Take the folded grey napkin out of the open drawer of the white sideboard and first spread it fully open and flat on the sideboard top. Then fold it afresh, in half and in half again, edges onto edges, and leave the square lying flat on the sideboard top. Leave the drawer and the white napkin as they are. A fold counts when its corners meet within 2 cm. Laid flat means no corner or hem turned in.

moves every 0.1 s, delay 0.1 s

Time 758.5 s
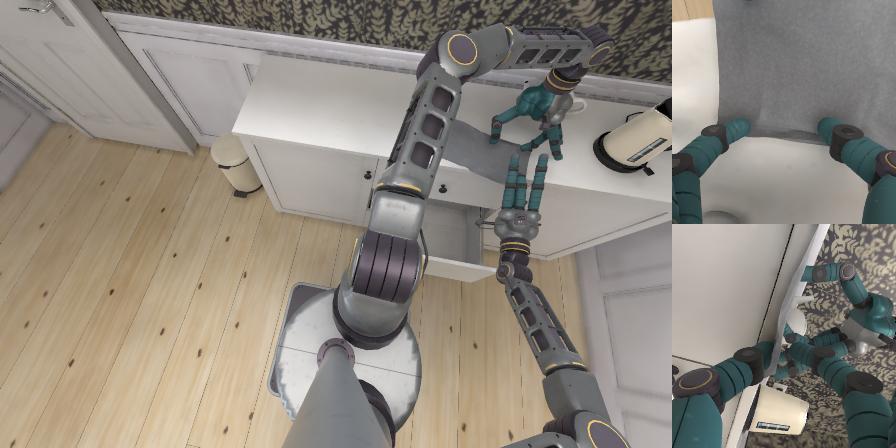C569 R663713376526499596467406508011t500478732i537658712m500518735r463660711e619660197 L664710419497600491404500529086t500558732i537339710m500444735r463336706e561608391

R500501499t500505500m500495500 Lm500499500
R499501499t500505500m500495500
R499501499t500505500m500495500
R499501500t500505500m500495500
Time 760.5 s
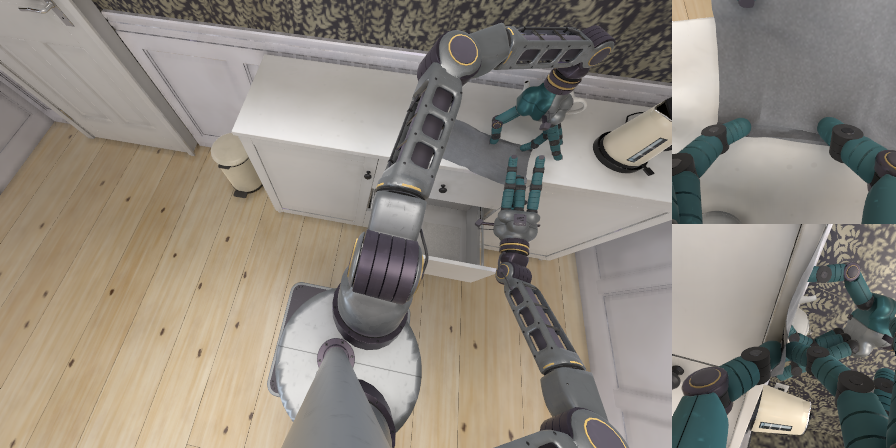C569 R664715376526499596467406508000t500486733i537635728m500513736r463637728e619661198 L664710419497600491404500529085t500558732i537340710m500445734r463336706e562608391

Ri500496502 L498495500t500494500m500506500
Ri500498501 L499488499t500488500i500496496m500512500
L502484497500503500500
Ri500499500 L506485494500507500500t500495499i500496497m500508498r500502502
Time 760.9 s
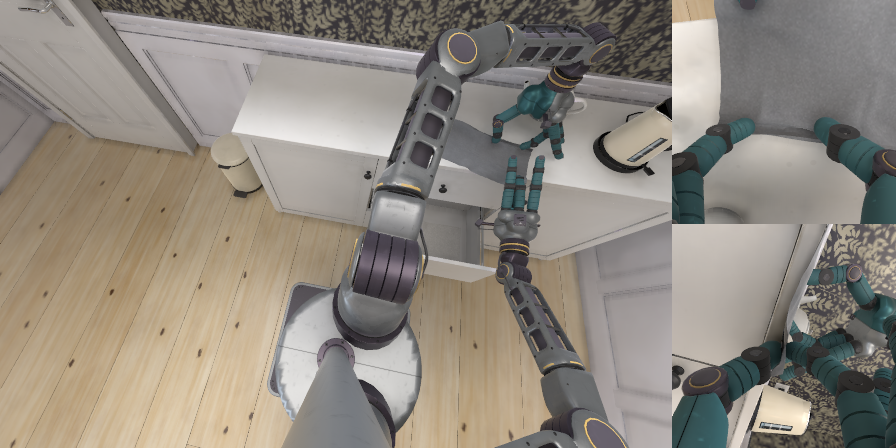C569 R664715376526499596467406508000t500486733i537630730m500513736r463637728e619661197 L664707419497600490405500530070t500551732i537341711m500452735r463336706e561607391

L509490492499512500500t500487497i500501500m500520495r500509508
Ri500498500 L512495491499515501500t500499500i500495496m500502500r500499500
Ri500497501 L514497490499515501500t500493499i500501500m500509499r500503503
Ri500496501 L514497489500515500500t500503502i500495496m500491503r500495496
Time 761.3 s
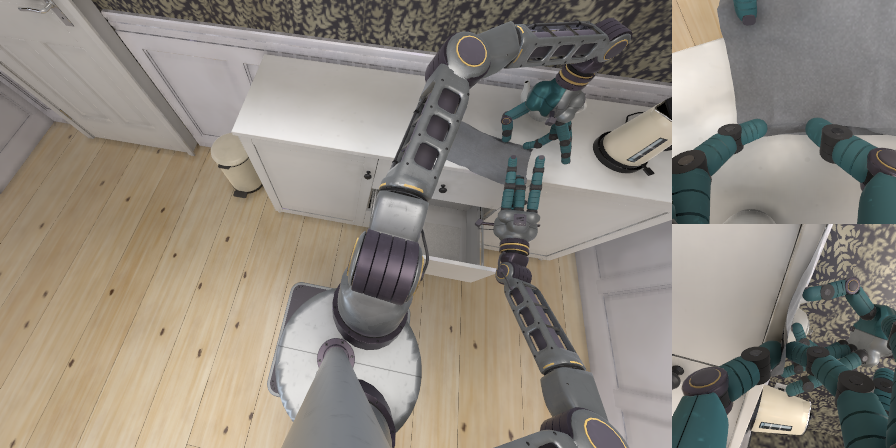C569 R664715376526499596467406508000t500486733i537628731m500513736r463637728e619661197 L669704416495599489412501547051t500543730i537339709m500464733r463339710e566608389

L513497489500516500500
Ri500498501 L513497489500516500500
L514497489500515500500
L513498489500515500500
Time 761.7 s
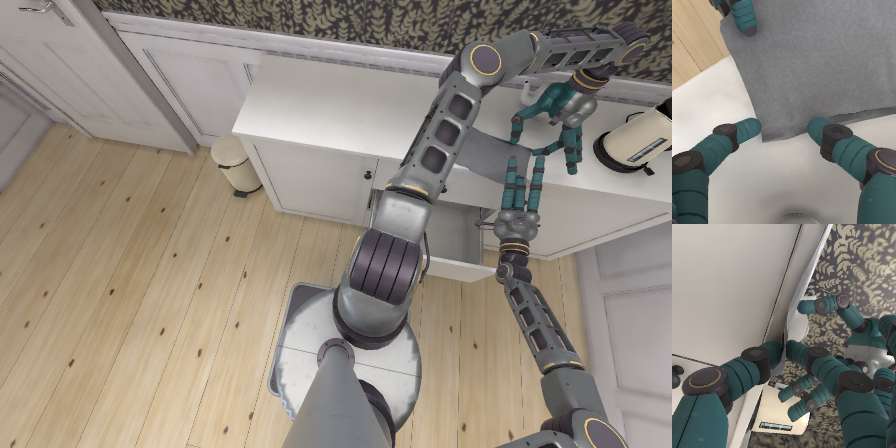C569 R664715376526499596467406508000t500486733i537625732m500513736r463637728e619661197 L675704412492599489426502567059t500545732i537335706m500458735r463337708e574610386

L513497489499515500500
L513497489499515500500
L512497490500514500500
L510498491501511500500
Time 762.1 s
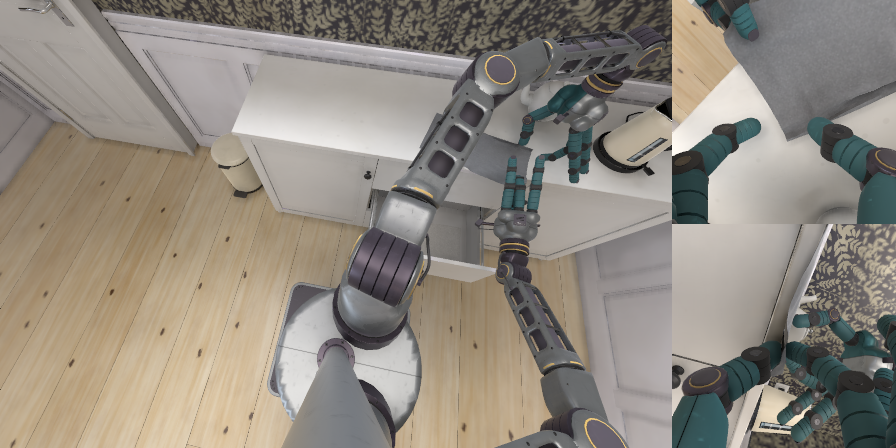C569 R664715376526499596467406508000t500486733i537625732m500513736r463637728e619661197 L681704407489599488444504583059t500545732i537335706m500458735r463337708e583613382

L507498494501508500500
L503497496500505500500
L501497497500503499500
hold
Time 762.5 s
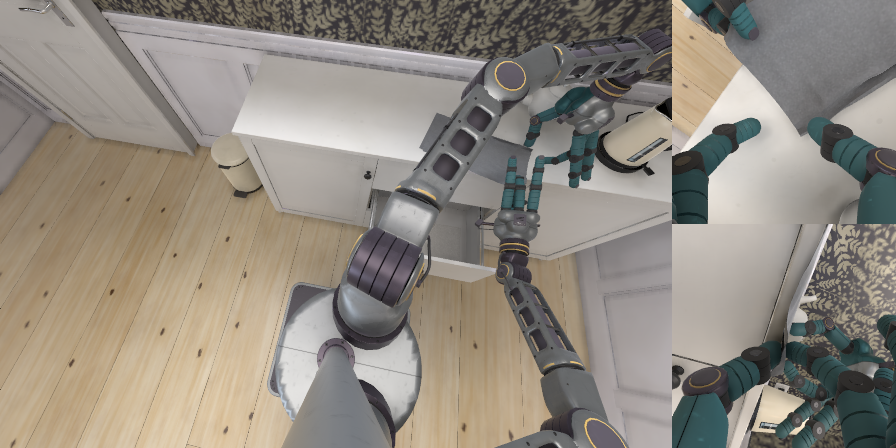C569 R664715376526499596467406508000t500486733i537625732m500513736r463637728e618661198 L684704406488599489453504588059t500545732i537335706m500458735r463337708e588614379

hold
L498497500500499500500
L495494503500496499500
L490490508500492499500
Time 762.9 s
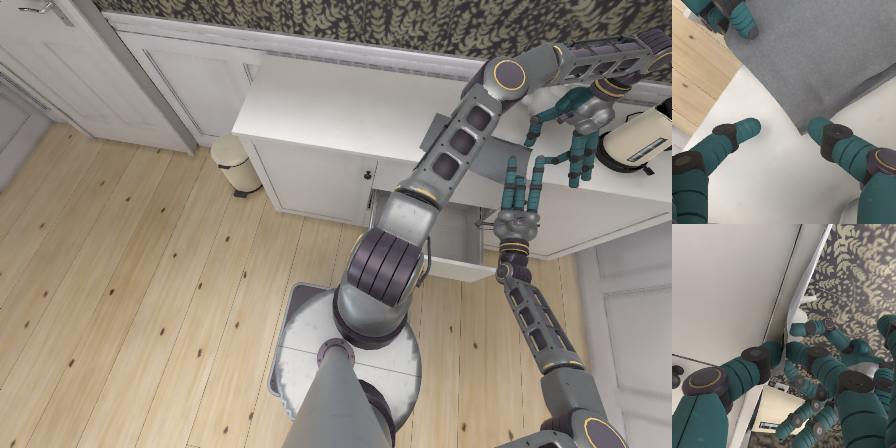C569 R664715376526499596467406508000t500486733i537625732m500513736r463637728e618661198 L684703406488599490453504588059t500545732i537335706m500458735r463337708e588614379

L483485514500488498500
L479482517499485498500
L475481519499483497500
R499498500 L472481517499483497500
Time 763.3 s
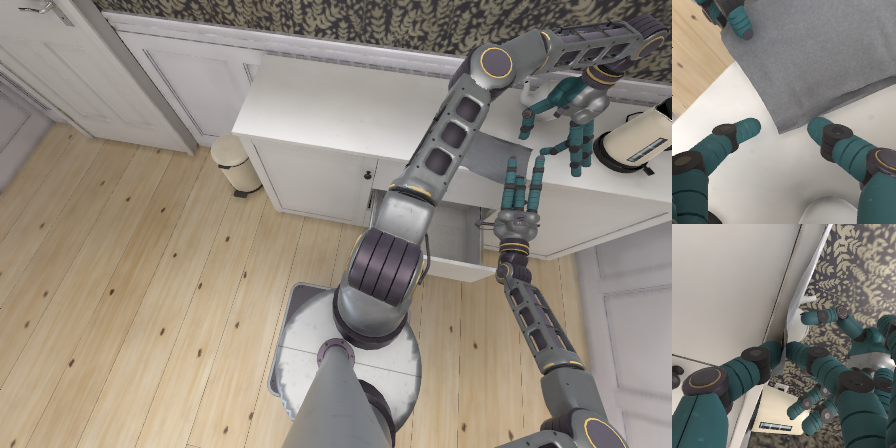C569 R664715376526499596467406508000t500486733i537625732m500513736r463637728e619661197 L678698412493599489437505578059t500545732i537335706m500458735r463337708e579610383

L464484513499484497500
L456486507498486497500
L450490502498489497500e442478513
L447493497498492497500e441477509
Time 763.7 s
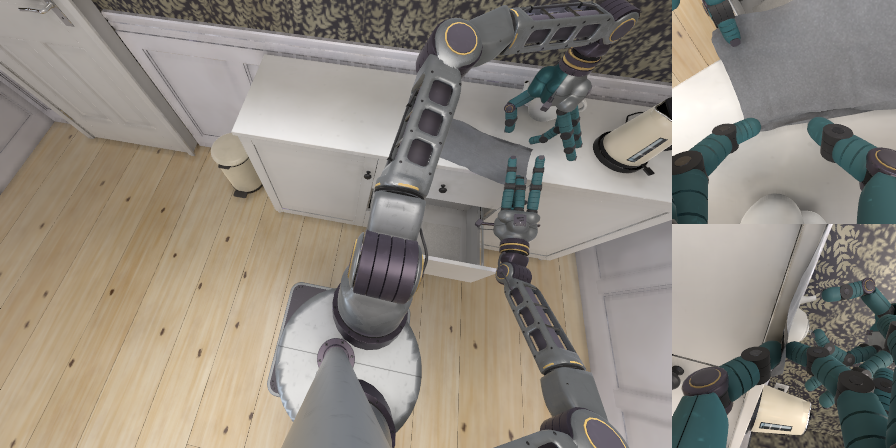C569 R664715376526499597467406508000t500486733i537625732m500513736r463637728e619661198 L662693417501599488421508561059t500545732i537335706m500458735r463337708e558602390

L445496494497493497500e441481506
R499498499 L444497494497493497500e441485503
L444497495497493497500
L446497494497494497500e447485495
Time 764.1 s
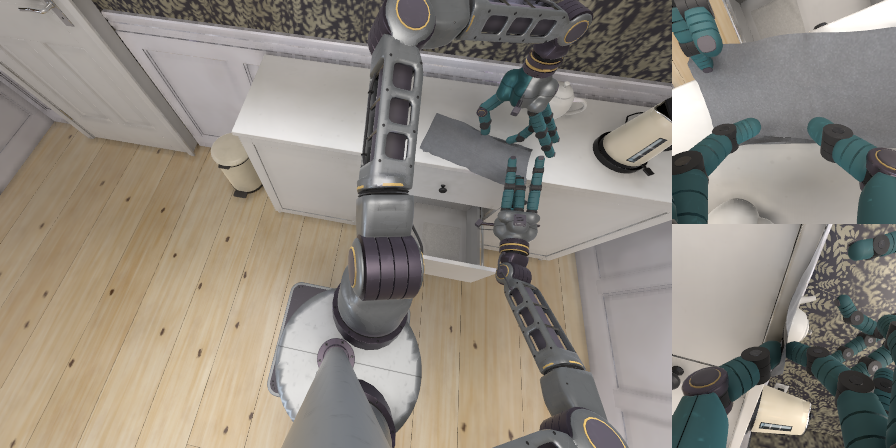C569 R664715376526499597467406508000t500486733i537625732m500513736r463637728e619661198 L640692414508599489415512551059t500545732i537335706m500458735r463337708e530589392

L446501492496495498500e451485492
L446505491497496499500
L447512490497497500500
R499498500 L450517488
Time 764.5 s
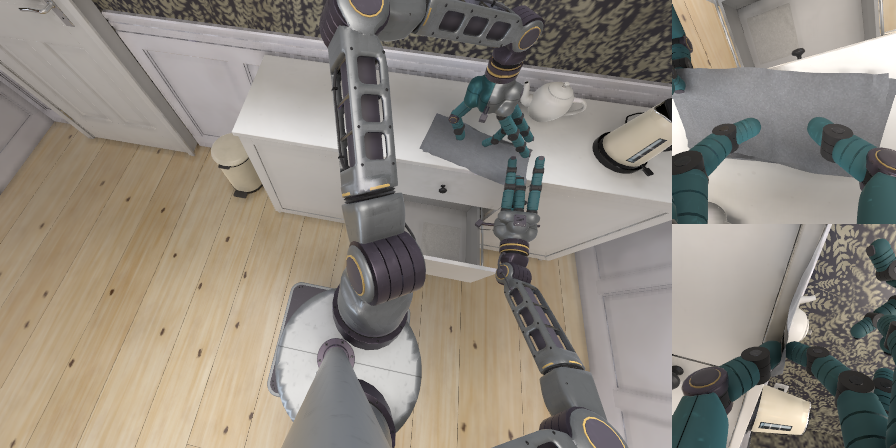C569 R664715376526499597467406508000t500486733i537625732m500513736r463636728e619661198 L618694411513599489412517544059t500545732i537335706m500458735r463337708e506580388

L457517489i500498498
L465515490i500498498
L476510493499501501500i500502501
L484507495
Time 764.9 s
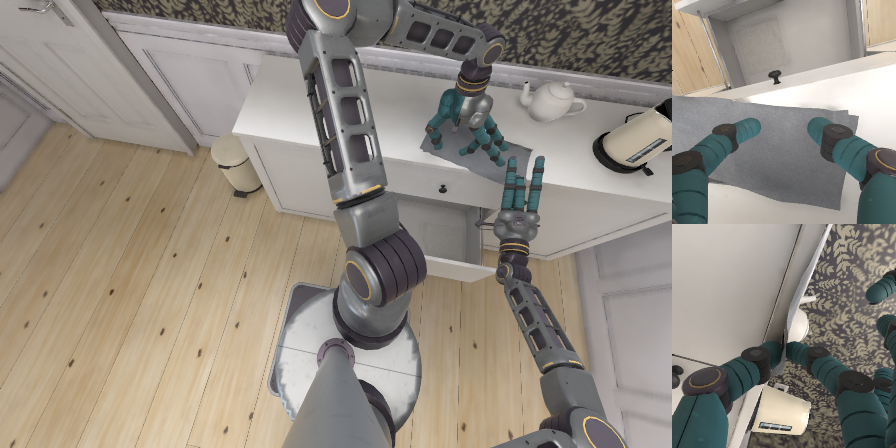C569 R665715376526499597467406508000t500486733i537624733m500513736r463636728e619661198 L601701406513598487412518543059t500545732i537334705m500458735r463337708e490579383

L491503496i500500499
Li500494494
Li500493494
hold
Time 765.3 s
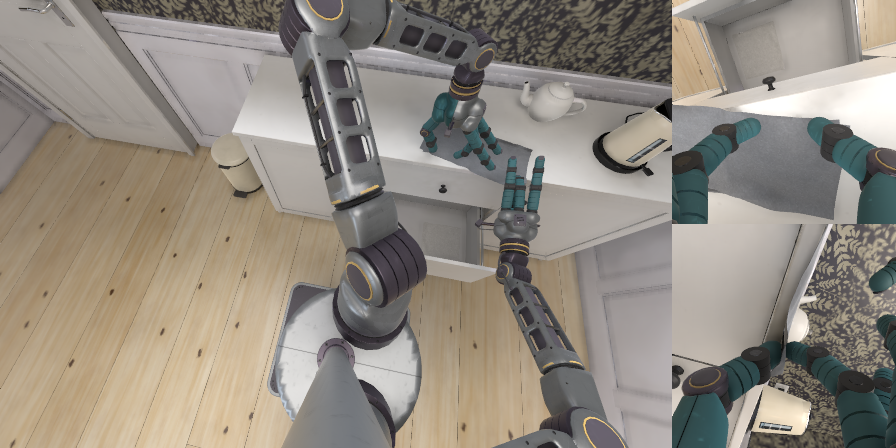C569 R665715376526499596467406508000t500486733i537624733m500513736r463636728e619661198 L598703405513598487412517544059t500545732i537341711m500458735r463337708e487579382

Li500494495
L497500500i500498498
L496504500
L496506499
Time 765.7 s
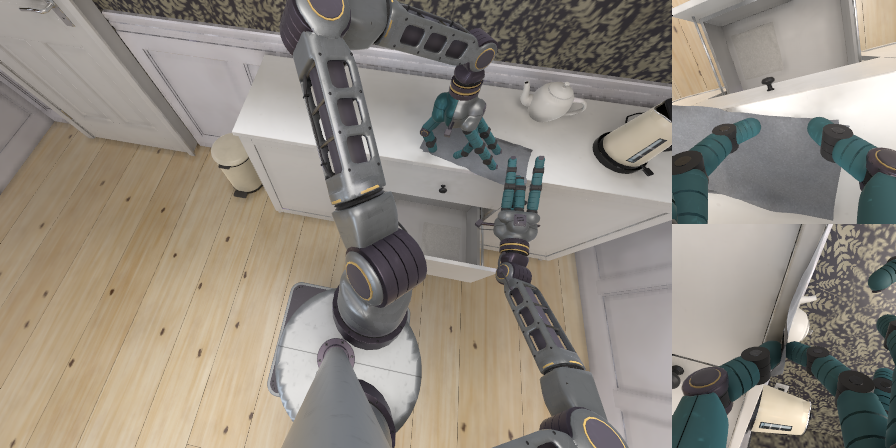C569 R665715376526499596467406508000t500486733i537624732m500513736r463636728e619661198 L598704406512598487412517544059t500545732i537337707m500458735r463337708e488579383

L496506499i500498498
L497504499
L498502500
hold
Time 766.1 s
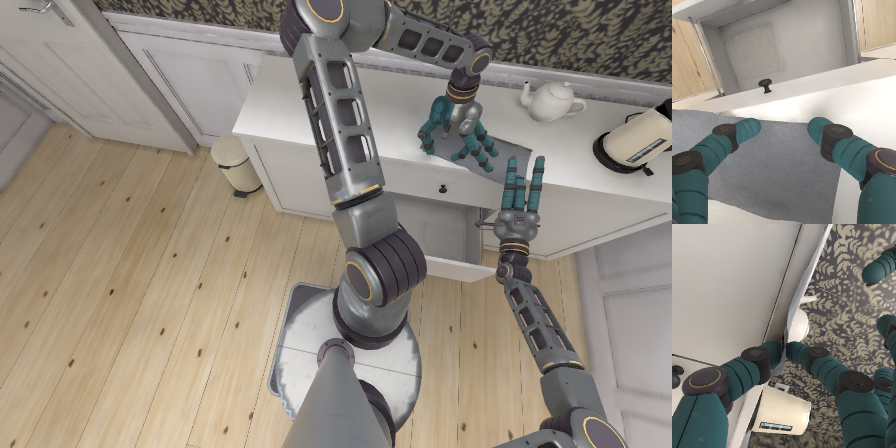C569 R665715376526499596467406508000t500486733i537624733m500513736r463636728e619661198 L597707405512598487412517544059t500545732i537338709m500458735r463337708e487581383

L499498499
hold
hold
hold
hold
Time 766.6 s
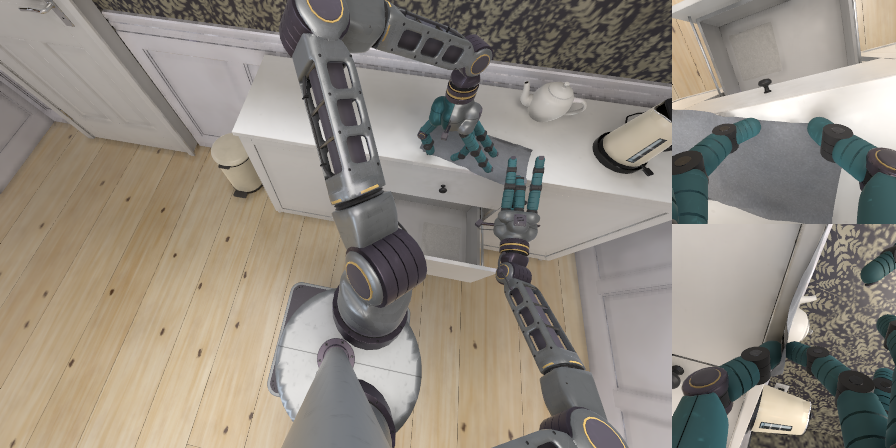C569 R665715376526499596467406508000t500486733i537624732m500513736r463636728e619661198 L597707405512598487412517544059t500545732i537338709m500458735r463337708e487581383

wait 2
L499499499
hold
L499499499
L499499500
L499500500
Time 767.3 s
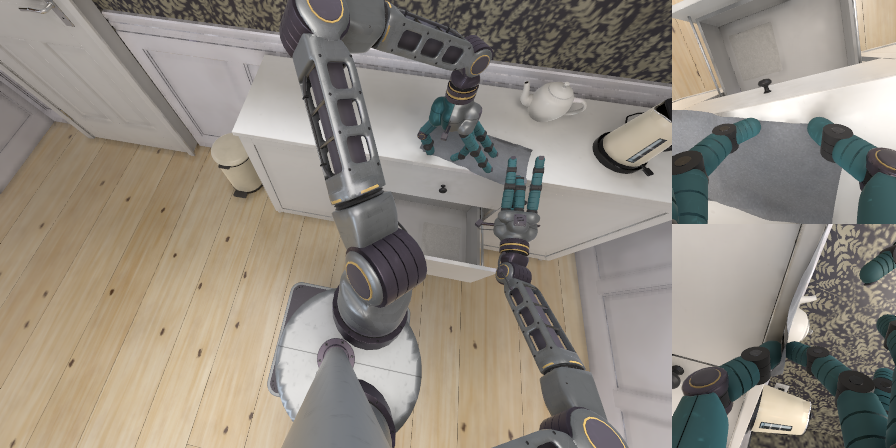C569 R665715376526499596467406508000t500486733i537624732m500513736r463636728e619661198 L597707405512598487412517544059t500545732i537338709m500458735r463337708e487581383

hold
L499499499
L499498499
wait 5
L499499499
L499500498
hold
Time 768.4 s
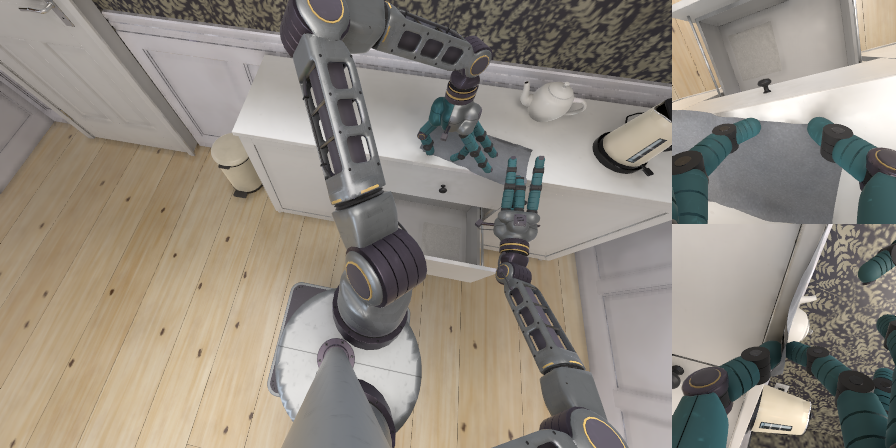C569 R665715376526499596467406508000t500486733i537624732m500512736r463636728e619661198 L597708406512598487412517544059t500545732i537338709m500458735r463337708e487581383

hold
hold
R498497499t500520490i500504498m500467483r500507495 Lt500501500
R498496499t500509495i500519490m500483491r500518487
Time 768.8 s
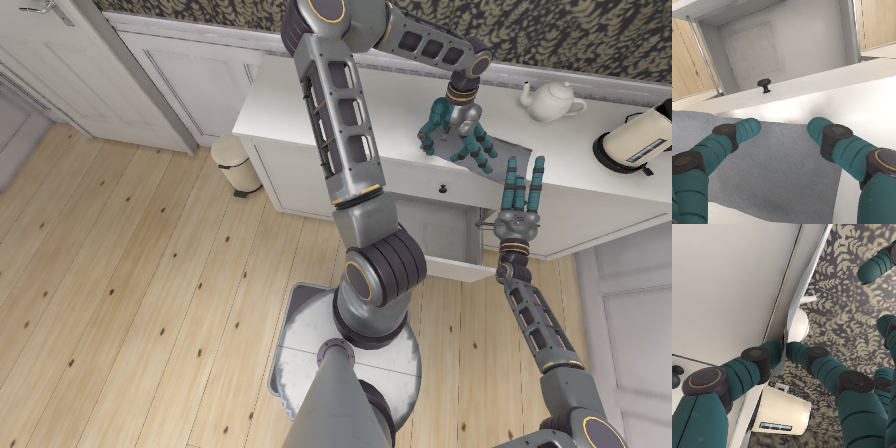C569 R665715376526499596467406508000t500486733i537624732m500512736r463636728e619661198 L597708406512598487412517544059t500545732i537338709m500458735r463337708e488581383

R498495499t500497498i500522488m500501497r500527480 L498499499
R498495499t500492500i500528482m500507499
R498495499t500491500i500523483m500508499
R498495499i500517487r500506494
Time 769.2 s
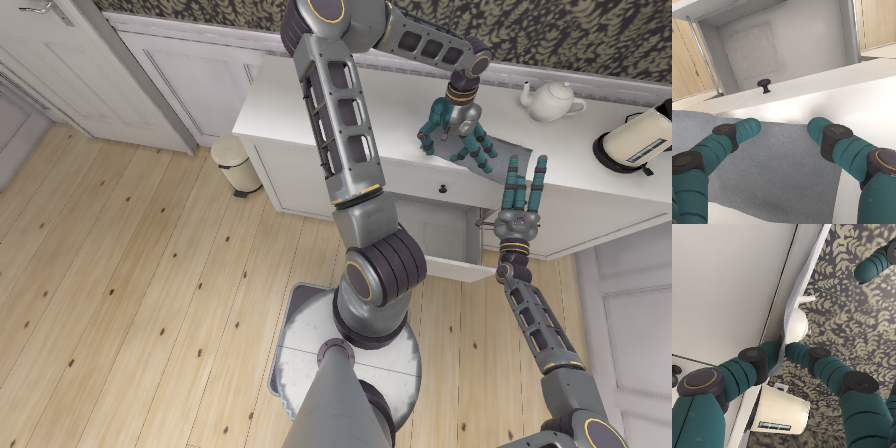C569 R664714376526499596467406508006t500481732i537651717m500516734r463658712e619661197 L597708405512598487412517544059t500545732i537338709m500458735r463337708e488581383

R498496500t500498500m500503500r500506494 L499499499
Ri500503497r500506494 Lt500502500
Rr500504496 L498499499
Rr500504496 L496499500
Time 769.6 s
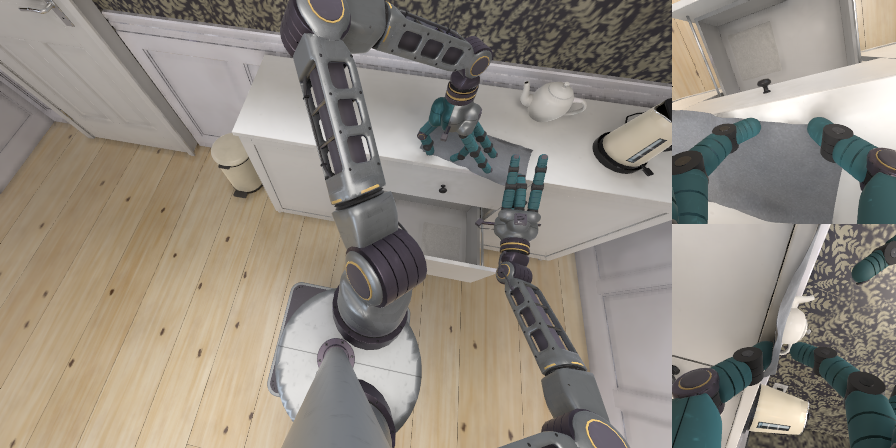C569 R664714376526499596467406508015t500477732i537663707m500520734r463659712e619660197 L597708405512598487412517544059t500545732i537338709m500458735r463337708e488581383

L495499501
Rr500504496 L494499501
Rr500504496 L493499502t500502501
Rr500504496 L493499502
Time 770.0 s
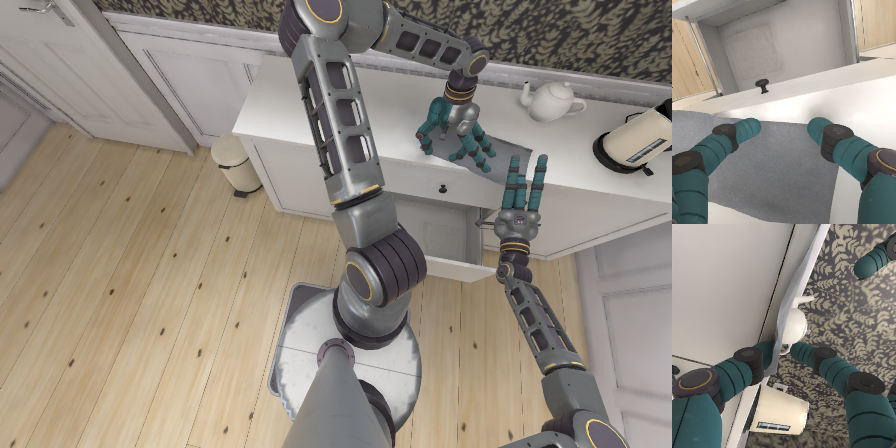C569 R664714376526499596467406508014t500477732i537664706m500520734r463655715e619660197 L595708406512598487412517544059t500545731i537338709m500458735r463337708e487581383

Rr500505496 L494499502
Rr500506495 L494499501
L495499501
Rr500506494 L496499500
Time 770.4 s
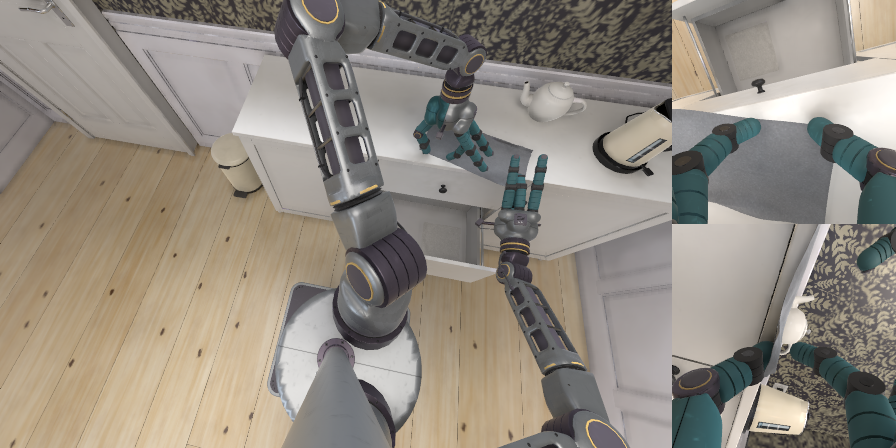C569 R664714376526499596467406508014t500477732i537664706m500520734r463656714e619660197 L593708407512598487412517544059t500545732i537338709m500458735r463337708e485581383

Rr500506494
hold
Rr500511490 Lt500503501
hold
Rt500503500m500498500r500508493
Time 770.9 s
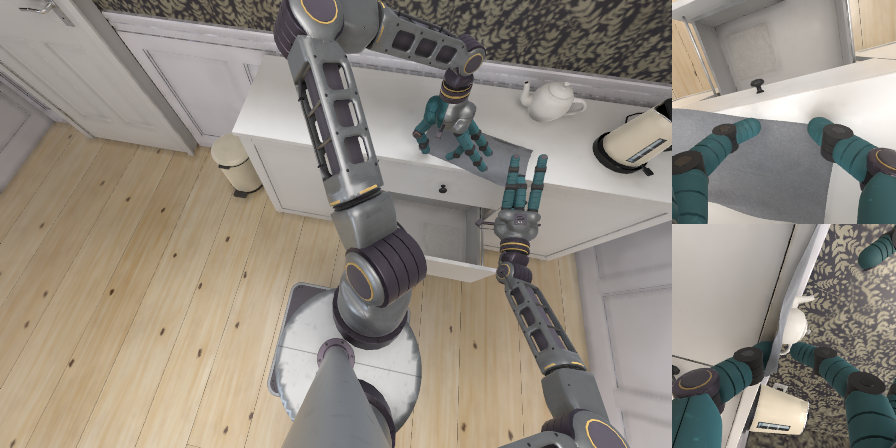C569 R664714376526499596467406508014t500477732i537664706m500520734r463657713e619660197 L593708407512598487412517544059t500545732i537338709m500458735r463337708e485581382

R499498499t500505500m500496500r500504496
R499499499
R500501499t500505500m500496500
R500501499t500505500m500496500 L498499500
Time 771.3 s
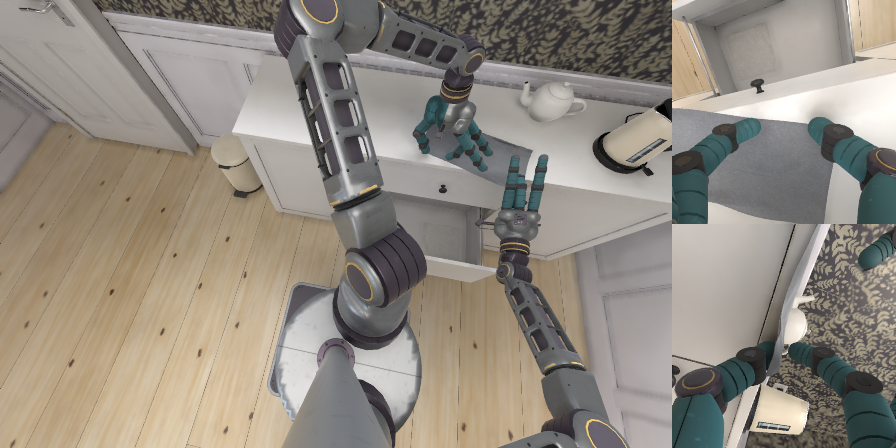C569 R664714376526499596467406508008t500481732i537664706m500517734r463660710e619660197 L593708407512598487412517544060t500546732i537338709m500458735r463337708e485581382

R500501499t500505500m500496500 L498498500
R500500499t500505500m500496500 L498495500
Rt500505500m500496500 L500491499t500501500
R499498499t500505500m500495500 L502486499t500499500
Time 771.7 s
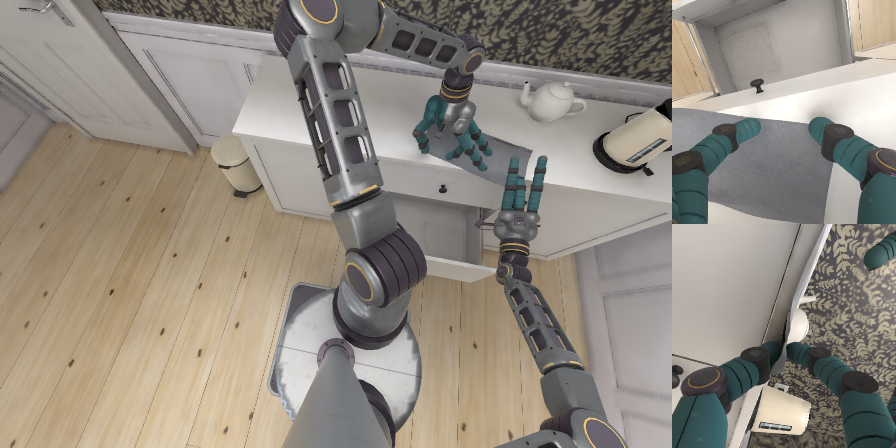C569 R664715376526499597467406508000t500486732i537664706m500514735r463659711e619661198 L593707407512598487412517544061t500547733i537338709m500458735r463337708e484580382

Rt500502499m500498499 L507484500t500498499
Rt500510496i500496504m500486494r500503497 L512484501
Rt500518492i500492507m500474488r500498501 L517486500
Rt500524489i500490508m500465483r500493505 L520488499
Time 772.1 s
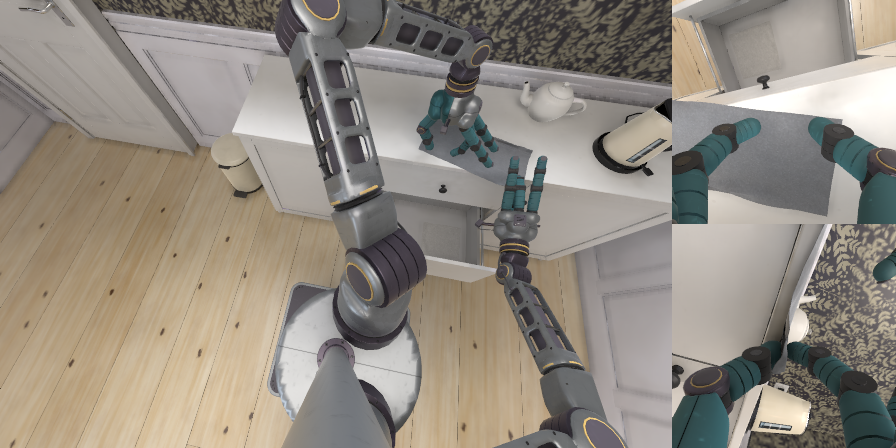C569 R665715376526499596467406508000t500486733i537663707m500514735r463658712e619661198 L596702408513598487412517544060t500546732i537338709m500458735r463337708e486578382

R499498499i500490508r500492506 L518491499
Ri500490508r500495504 L512493500
Ri500490507m500466483r500498501 L505495500
Ri500489507r500499500
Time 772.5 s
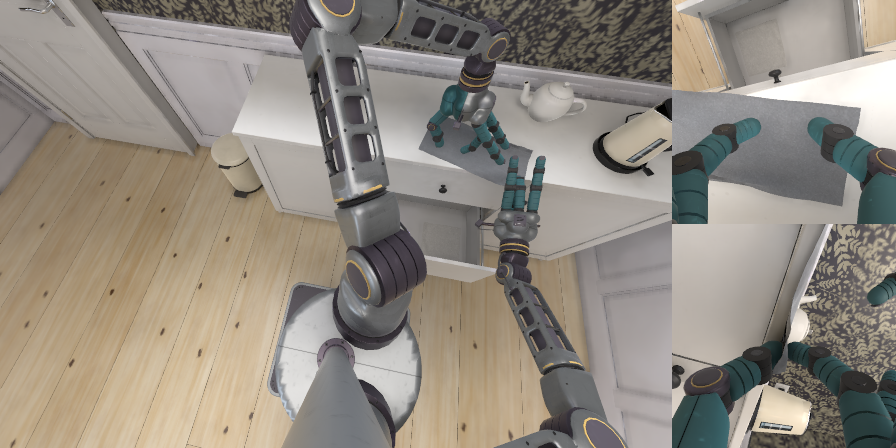C569 R664715376526499596467406508000t500487733i537651717m500514735r463644723e619661198 L603699408512598486412517544059t500545732i537338709m500458735r463337708e493578383

Ri500489507
Ri500489506r500503498
Ri500489506 L499498501
Ri500490505 L500498510500498500500
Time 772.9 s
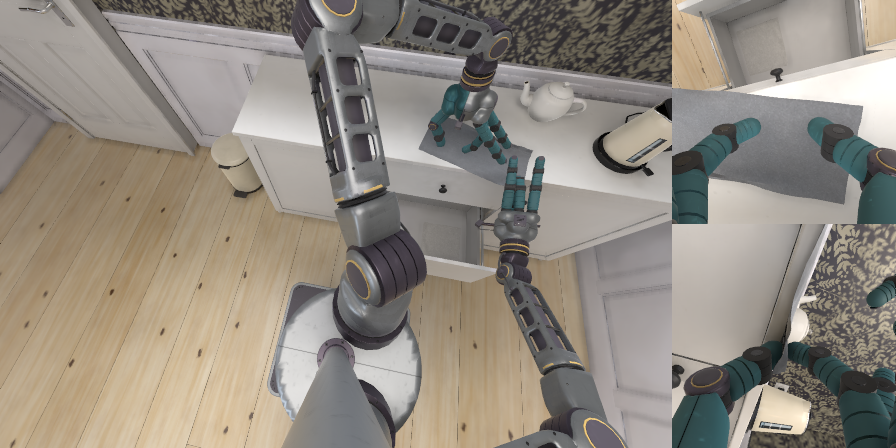C569 R664715376526499596467406508000t500487733i537638726m500514735r463636728e619661197 L604698408512598487412517544059t500545732i537338709m500458735r463337708e493578383

Ri500491504 L501497523500496501500
Ri500493503r500504497 L502497538500494502500
L507496547500493502500
L519496544501494502500e535522517
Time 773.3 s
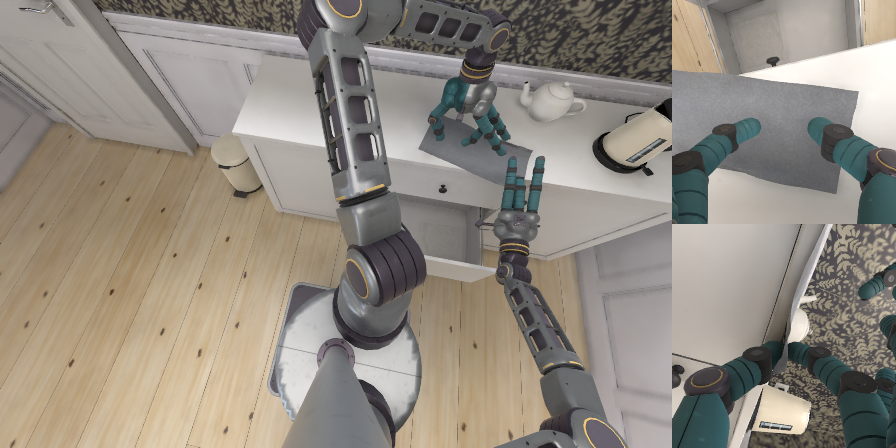C569 R664715376526499596467406508000t500487733i537626731m500514735r463638727e619661198 L605698418512598487409516539059t500545732i537338709m500458735r463337708e496580386

L533496535501495503500
L546496518502498503500
L553496503503501502500
L555497494504502502500
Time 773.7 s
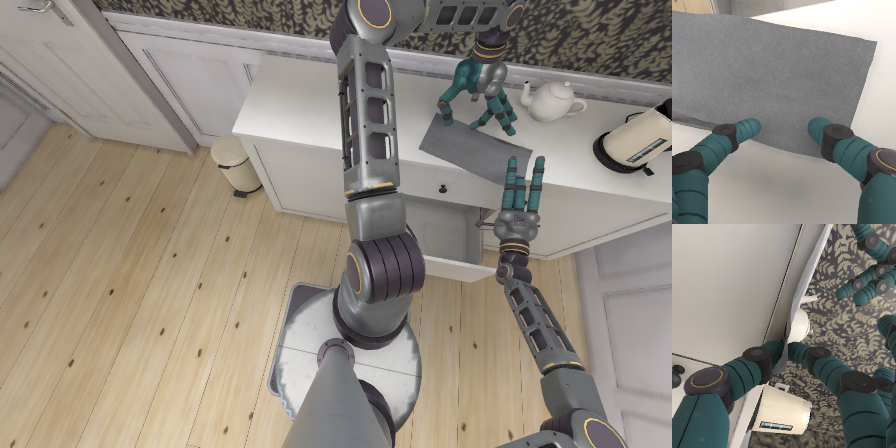C569 R664715376527500596468406508000t500487733i537625732m500514735r463635729e619661197 L618697432509598484406514533059t500545732i537338709m500458735r463337708e514589392

L555496492504502502500
L556496492503503501500
L555497492502503501500
L555498492502503501500
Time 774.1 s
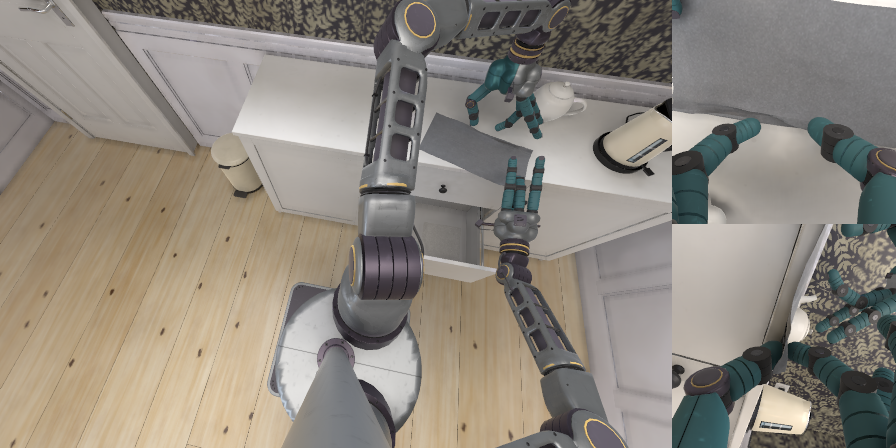C569 R664715376527499596468406508000t500487733i537625732m500514735r463635729e619661197 L641696431505599486407510536059t500545732i537338709m500458735r463337708e537595394

L555497491
L554497490503504500500
L551498488502506501500
L543501485502510501500
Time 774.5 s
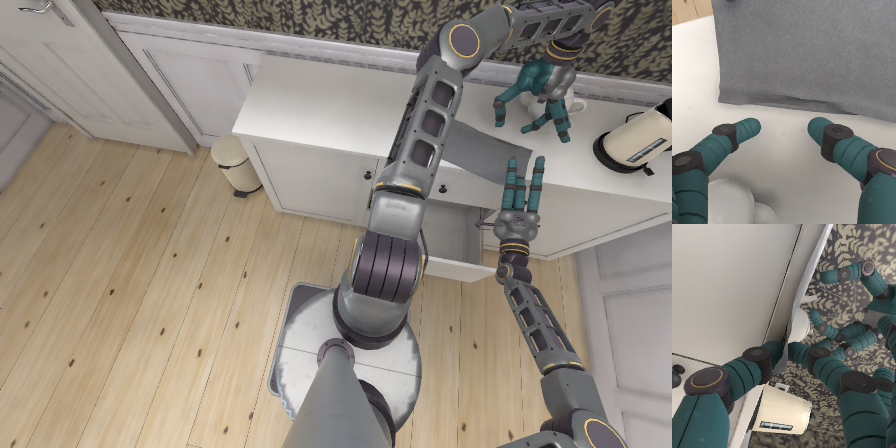C569 R664715376527499596467406508000t500487733i537625732m500514735r463635729e619661197 L664696428502599485409508540059t500545732i537338709m500458735r463337708e563604389

L532503482503515501500
L523503481503518501500
R498497499 L519503481502518501500
L515504481502517501500
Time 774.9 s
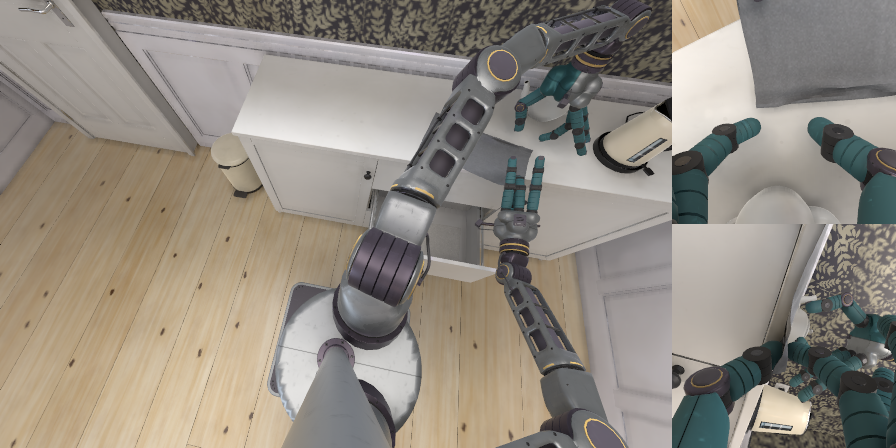C569 R664715376526499596467406508000t500487733i537625732m500514735r463635729e618661197 L679698421496599485419505558059t500545732i537338709m500458735r463337708e583610381

L512505482502517501500
L507507479501517501500
L503511477500516500500
L498512480500514499500
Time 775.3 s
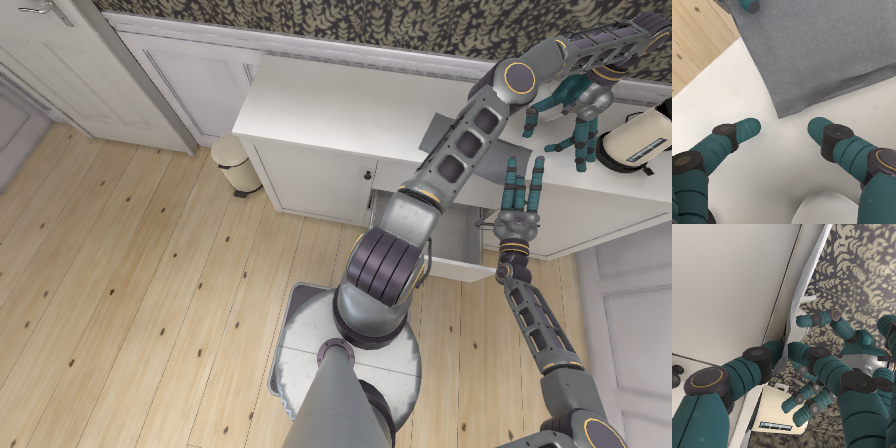C569 R664715376526499596467406508000t500487733i537625732m500514735r463635729e618661197 L685701414490599488437504578059t500545732i537338709m500458735r463337708e591613376

L495509485500511499500
L495505489500508499500
L497502492499505500500
L497500496
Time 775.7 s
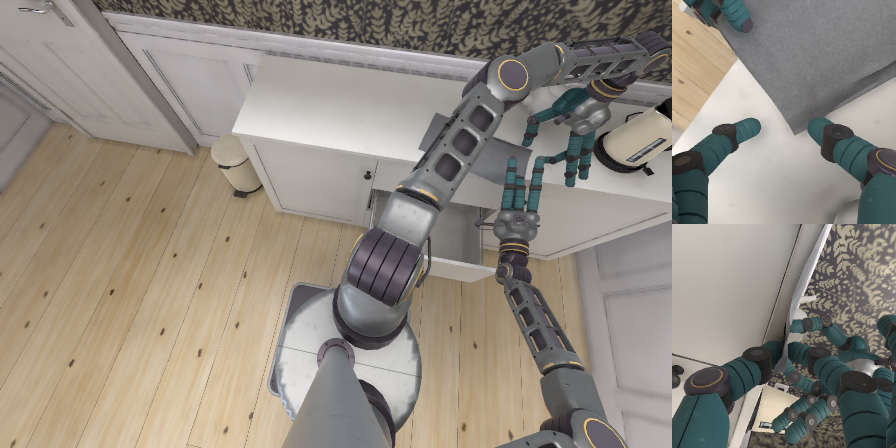C569 R664715376526499596467406508000t500487733i537625732m500514735r463635729e619661197 L684706407488599491452503588059t500545732i537338709m500458735r463337708e588613379

hold
L498498500
hold
hold
